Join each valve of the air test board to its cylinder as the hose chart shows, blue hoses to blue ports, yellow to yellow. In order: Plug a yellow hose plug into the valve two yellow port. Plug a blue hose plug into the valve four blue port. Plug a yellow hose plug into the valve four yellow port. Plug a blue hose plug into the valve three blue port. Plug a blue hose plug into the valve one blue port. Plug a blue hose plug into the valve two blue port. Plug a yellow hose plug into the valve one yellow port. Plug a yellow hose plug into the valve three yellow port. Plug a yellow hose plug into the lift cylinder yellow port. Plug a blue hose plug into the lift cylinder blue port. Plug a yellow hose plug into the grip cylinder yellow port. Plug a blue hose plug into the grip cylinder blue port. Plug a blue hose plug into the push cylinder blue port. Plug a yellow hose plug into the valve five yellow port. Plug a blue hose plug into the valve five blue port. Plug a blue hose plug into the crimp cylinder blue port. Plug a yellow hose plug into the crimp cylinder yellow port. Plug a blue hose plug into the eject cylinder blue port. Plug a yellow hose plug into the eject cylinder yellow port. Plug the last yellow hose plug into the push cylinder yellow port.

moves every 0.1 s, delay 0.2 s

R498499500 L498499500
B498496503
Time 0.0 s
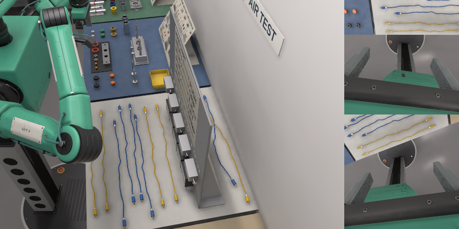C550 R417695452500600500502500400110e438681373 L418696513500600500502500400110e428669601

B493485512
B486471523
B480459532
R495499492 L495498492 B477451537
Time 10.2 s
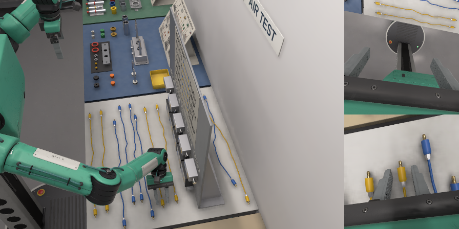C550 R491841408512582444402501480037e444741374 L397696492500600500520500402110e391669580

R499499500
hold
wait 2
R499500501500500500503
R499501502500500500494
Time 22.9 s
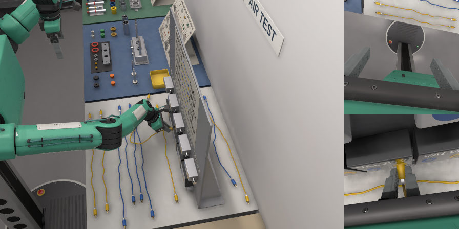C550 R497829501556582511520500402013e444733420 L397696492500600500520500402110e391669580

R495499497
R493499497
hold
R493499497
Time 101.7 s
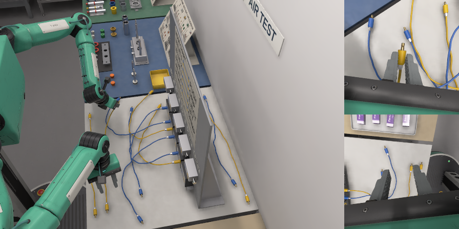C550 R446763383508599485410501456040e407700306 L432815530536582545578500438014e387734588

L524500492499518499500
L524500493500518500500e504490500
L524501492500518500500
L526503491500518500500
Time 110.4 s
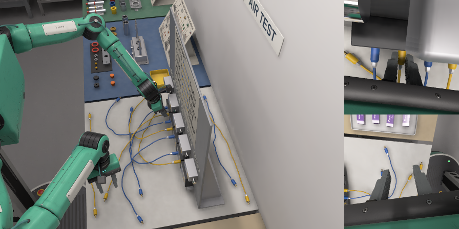C550 R446763383508599485410501456040e407700306 L492828525540591505513500401014e408724568

hold
hold
hold
hold
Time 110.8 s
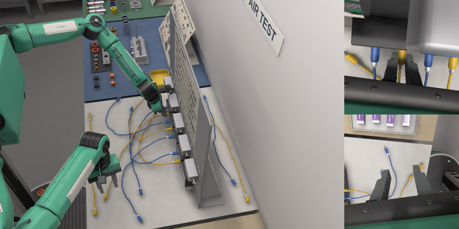C550 R446763384508599485410501456040e407700306 L492828525541591505513500401014e408724568

L498498500500500499515
hold
hold
hold
hold
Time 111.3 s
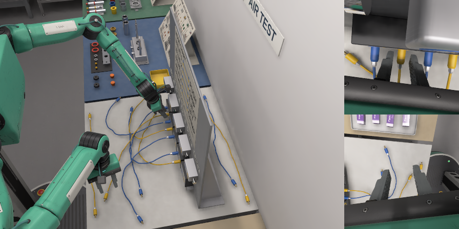C550 R446763383508599485410501456040e407700306 L492828525542591505513500401029e408724568

hold
L495494500
L489486499
L480478499
L471475499500499500500e490482518
L464474499500494500500
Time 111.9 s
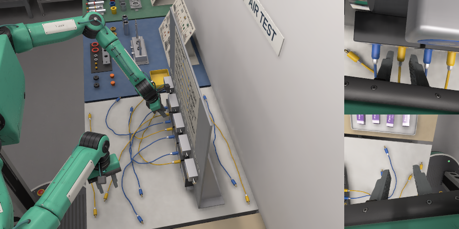C550 R446763383508599485410501456040e407700306 L489824525542591505513500401029e406720572

L459477500500487500500
L458482502501483500500e489493514
L460487503501482500500
L463491503501481500500
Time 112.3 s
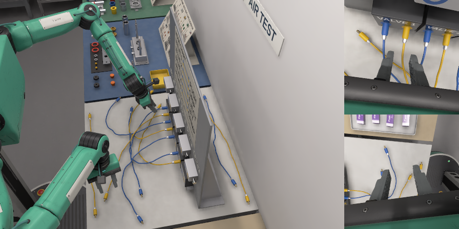C550 R446763383508599485410501456040e407700306 L475814524541590510525500403029e400715580

L465494502500481500500e496502504
L467496502500481500500
L468497503501481500500
L469498503501481500500
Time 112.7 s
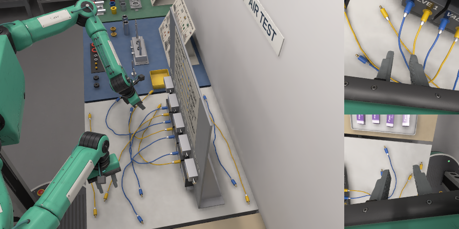C550 R446763384508599485410501456040e407700306 L460811525537590522549500413029e397715583

L469498502501481500504e499506500
L471499502501482500500
L472501503501482500500
L471503503500481500497
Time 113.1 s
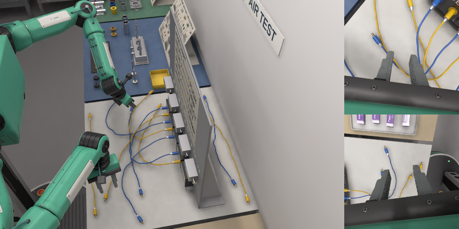C550 R446763384508599485410501456040e407699306 L447810526530590532571501430033e396718583

L471502503500481500500e499509499
L470502503501482500500
L470501503501482499500
L469501502501481499500
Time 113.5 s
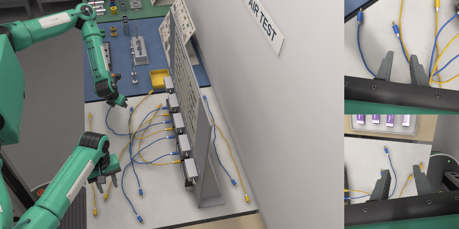C550 R446763384508599485410501456040e407700306 L436811526521590539587501451030e395722584

L469502502501481500500e497510501
L469503503500481500505
L468504504500482500500
L466507504501482500497
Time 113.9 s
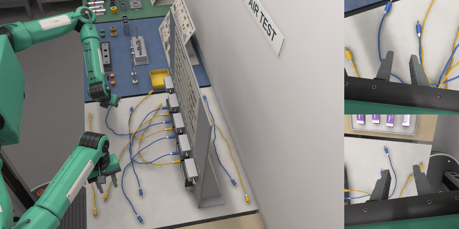C550 R446763384508599485410501456040e407700306 L423812527510589545597501476030e393727585

L465509505501481500500
L466510504500483500500e479527508
L468510503500485500500e462547510
L468513504500486500500e448561508
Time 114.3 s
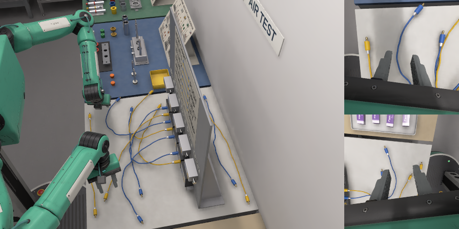C550 R446763383508599485410501456040e407700306 L410815528498589546600500503035e387735587

L465518506501487499500e441561504
L467522507501491499500e449547501
L474523505
L484520502500499500500e483514499
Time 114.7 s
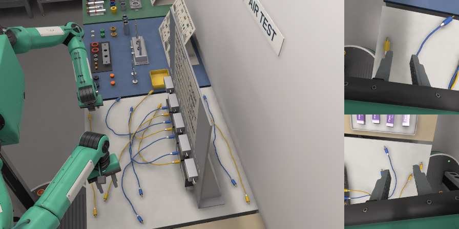C550 R446763384508599485410501456040e407700306 L396821530489589545597500522032e365758589

L492517501
L496512501
hold
L498501500
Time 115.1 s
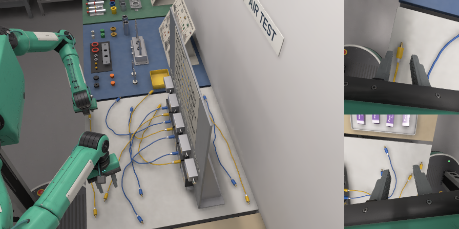C550 R446763384508599485410501456040e407700306 L390829531488588545597500525032e360762589

hold
hold
hold
hold
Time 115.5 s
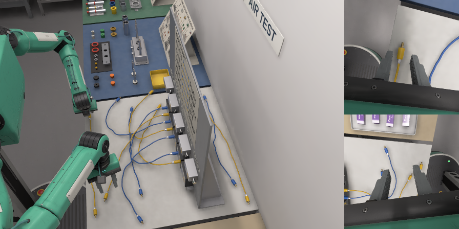C550 R446763384508599485410501456040e407700306 L390830531488588545597500524032e359762589

L500500500
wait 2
L499499500
hold
L499500500
L499506502500501500500
L498512505501502500503
L498517506
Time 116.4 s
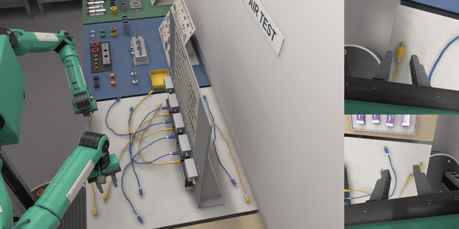C550 R446763384508599485410501456040e407700306 L390831531489588545597500524032e359762588

L498519505500502499494
L498518502
L499514500
L499511499e503502496
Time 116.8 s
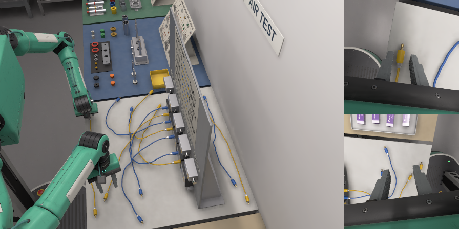C550 R446763384508599485410501456040e407700306 L390839533490588546598500522029e358764588

L499508500
L500505500
hold
hold
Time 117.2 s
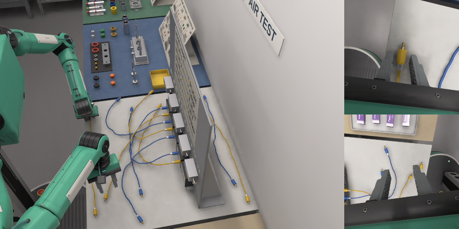C550 R446763383508599485410501456040e407700306 L390842532490588546598500522029e358765587

L499501500500500500471
hold
hold
hold
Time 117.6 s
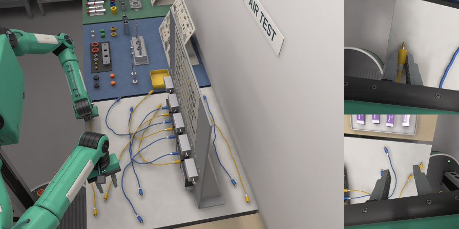C550 R446763384508599485410501456040e407700306 L390842532490588547598500522013e358765587

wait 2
L502495502
L504488502
L510479502500502500500
L517474501500505500500
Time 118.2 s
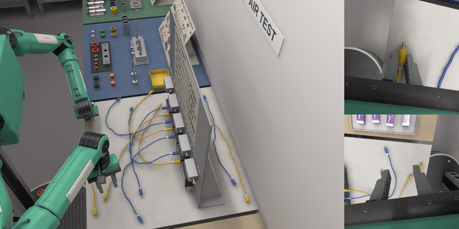C550 R446763384508599485410501456040e407700306 L391840533490588546598500522013e359764587

L525472501500509500500
L531474500500514500500e521485501
L533478498500517500500
L532481495500518500500
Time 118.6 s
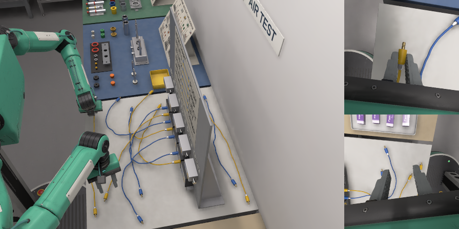C550 R446763384508599485410501456040e407700306 L401830533496588547600500509013e364759589

L531484494500518500500
L531486493500518499500
L530488493500518499500e518487496
L528490492500518500500
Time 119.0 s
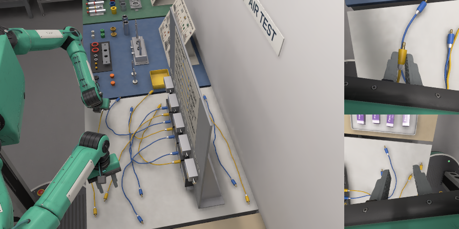C550 R446763384508599485410501456040e407700306 L415823531508588547598500483013e371755588

L528491491500518500500
L527492490500518500500
L526493489500518500500
L526494488500518499500
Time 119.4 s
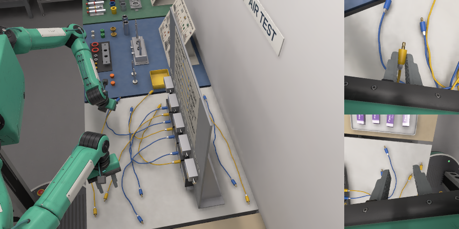C550 R446763384508599485410501456040e407700306 L427819527520588543591500458013e378750586

L525493487500518499500e515489495
L525493485500518500500
L524494484500518500500
L523494484500518500500
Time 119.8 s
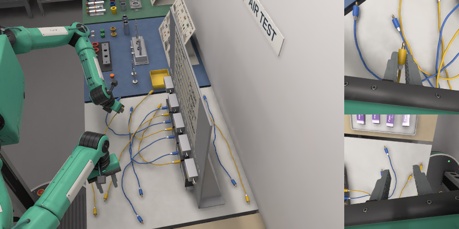C550 R446763384508599485410501456040e407700306 L438817522531588537577500436013e384746584

L524495483499519500500
L525496483499519500500
L526498482500518499500e514492491
L526499478500518499500
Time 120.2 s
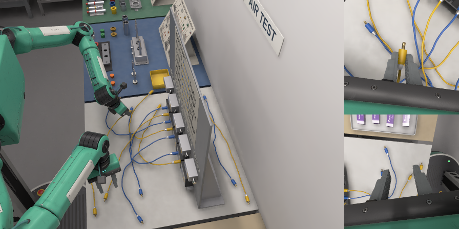C550 R446763383508599485410501456040e407700306 L449815515539588527557500418013e389744581

L527498473500518500500
L527498470500518500500
L526499468500517500500e520496480
L525502467500515500500
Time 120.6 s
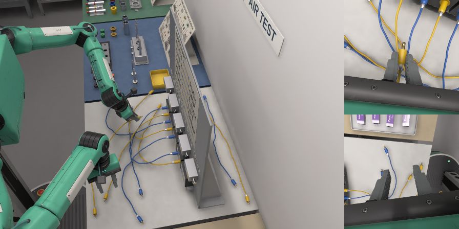C550 R446763383508599485410501456040e407700306 L461815504545588517534501406013e396742575

L524505467499509500500
L522506467499504499500e519505468
L520509468
L519512469
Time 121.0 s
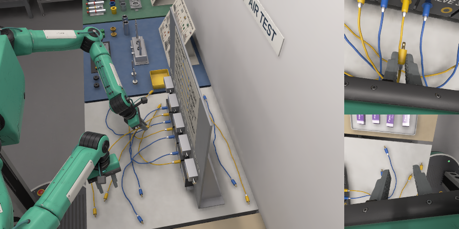C550 R446763383508599485410501456040e407700306 L471817490546588510520500402013e404742564

L520515471
L523516473
L525516482e511507467
L527515490
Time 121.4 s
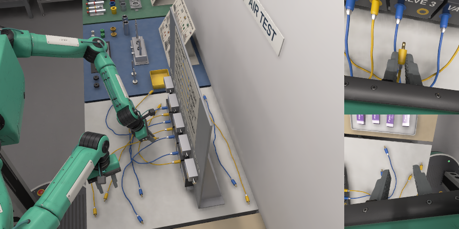C550 R446763383508599485410501456040e407700306 L481823478547588510519500402013e410747550

L526511498
L522508501
L516504503
L511502503
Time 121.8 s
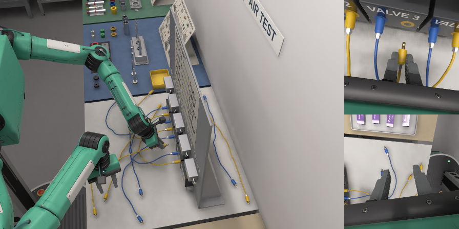C550 R446763383508599485410501456040e407700306 L492829476547588510519500402013e413749540

L505500503
L501499501500500500500
hold
hold
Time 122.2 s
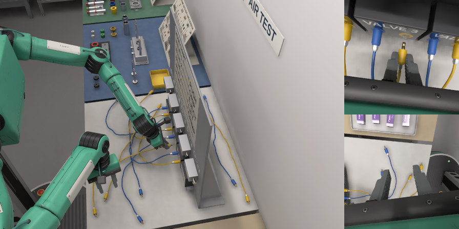C550 R446763383508599485410501456040e407700306 L495830476547588509519500402013e413749539

L498499501
hold
L500499502
L502497502
L504497501
L504498501
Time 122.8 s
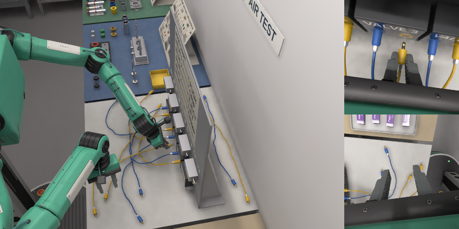C550 R446763383508599485410501456040e407700306 L496830476547588510519500402013e413749538

L504500501
L504500502
L504499502
L505498502
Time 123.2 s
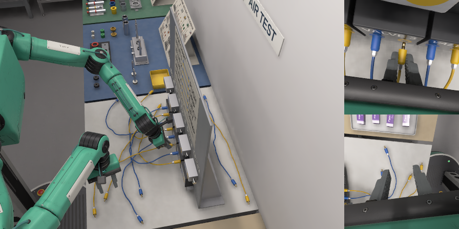C550 R446763383508599485410501456040e407700306 L498830477547588510519500402013e414749537

L504499502
Le503497496
hold
hold
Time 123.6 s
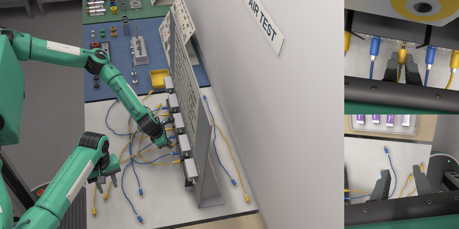C550 R446763383508599485410501456040e407700306 L500830477547588510520500402013e414748536

hold
L503499502
L506499502
L507499503
L509498503
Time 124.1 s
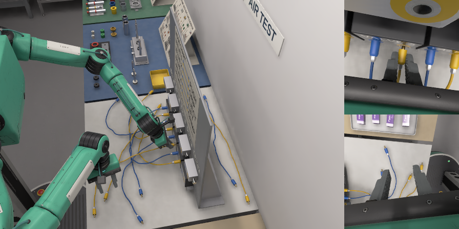C550 R446763383508599485410501456040e407700306 L500829477546588510519500402013e415748535

L510498503
L510498503
L509498503
hold
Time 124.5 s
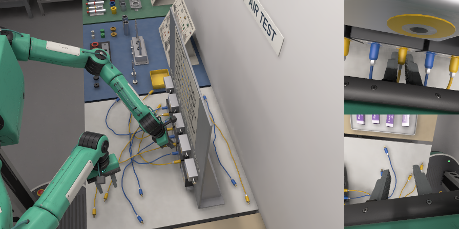C550 R446763383508599485410501456040e407700306 L501829477545589510520501402013e415748534

L506499503
L503500502
L500499501
L498499501
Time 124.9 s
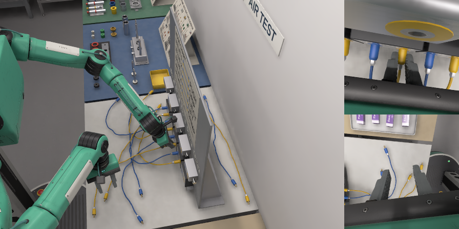C550 R446763383508599485410501456040e407700306 L501829477545589510520501402013e415748534

L497499500
hold
hold
L498499500499500500515
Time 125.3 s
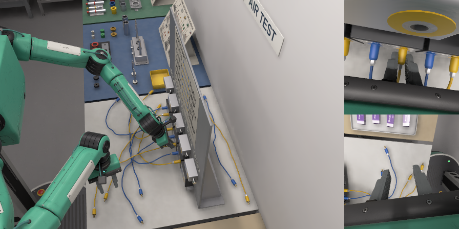C550 R447763383508599485410501456040e407700306 L501829477547588510520500402013e415748535

hold
L498499501500500500500
hold
hold
